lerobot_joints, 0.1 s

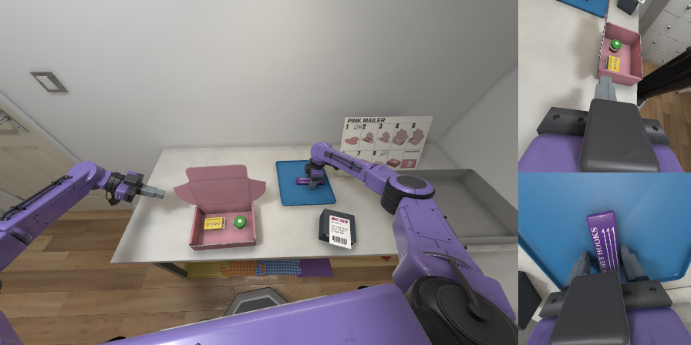R joints 71 41 87 57 -70 -81 -41, 601 -355 20, 0 0 -100, 99 -16 0, 58. L joints 74 62 90 71 -5 -97 -66, 524 291 183, -12 -83 -54, -99 8 11, 0. Torso joints 815. Base. Head -9 50. Camera 125 -12 726, 63 -10 -77, -16 -99 0
{"right_j1.pos": 70.9, "right_j2.pos": 41.2, "right_j3.pos": 86.6, "right_j4.pos": 56.6, "right_j5.pos": -70.3, "right_j6.pos": -81.3, "right_j7.pos": -40.7, "right_grip.pos": 62, "left_j1.pos": 74.4, "left_j2.pos": 61.7, "left_j3.pos": 89.9, "left_j4.pos": 70.9, "left_j5.pos": -4.7, "left_j6.pos": -96.9, "left_j7.pos": -65.7, "left_grip.pos": 0, "t1.pos": 815.1, "forward.pos": 0.0, "left.pos": 0.0, "turn_left.pos": 0.0, "pan.pos": -9.4, "tilt.pos": 50.5}

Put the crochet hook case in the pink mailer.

{"right_j1.pos": 70.9, "right_j2.pos": 41.2, "right_j3.pos": 86.5, "right_j4.pos": 56.7, "right_j5.pos": -70.4, "right_j6.pos": -81.4, "right_j7.pos": -40.6, "right_grip.pos": 19, "left_j1.pos": 74.4, "left_j2.pos": 61.7, "left_j3.pos": 89.9, "left_j4.pos": 70.8, "left_j5.pos": -4.7, "left_j6.pos": -96.9, "left_j7.pos": -65.7, "left_grip.pos": 0, "t1.pos": 815.1, "forward.pos": 0.0, "left.pos": 0.0, "turn_left.pos": 0.0, "pan.pos": -9.3, "tilt.pos": 50.5}
